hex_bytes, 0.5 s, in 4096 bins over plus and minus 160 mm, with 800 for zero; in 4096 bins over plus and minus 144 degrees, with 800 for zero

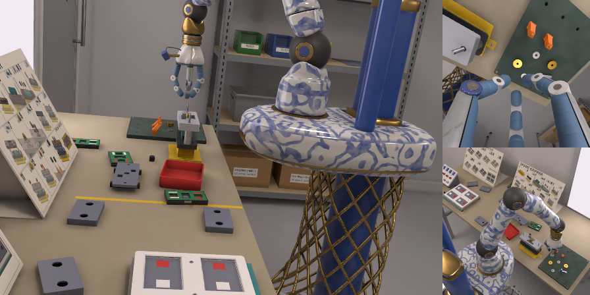R -75 288 1515, 0 100 0, -12 0 99, 21, tips 0 -18 147, 16 9 147, -16 9 147. Base. Camera 426, 3 29 96, 99 -12 0

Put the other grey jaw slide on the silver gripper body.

7CBBDCB6B8077FE85FDAA800800800800800800800800800800800800
